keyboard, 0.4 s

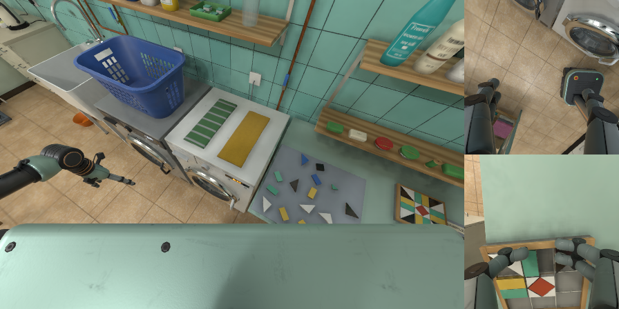R 729 763 -96, 0 100 0, 30 0 95, 36, tips 0 -27 129, 12 26 131, -12 26 131. L -511 643 228, 0 100 0, 100 0 0, 126, tips 0 75 145, 12 -74 147, -12 -74 147. Base. Camera 801, 0 87 50, 100 0 0

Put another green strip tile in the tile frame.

R> a28 r3 w81 e3
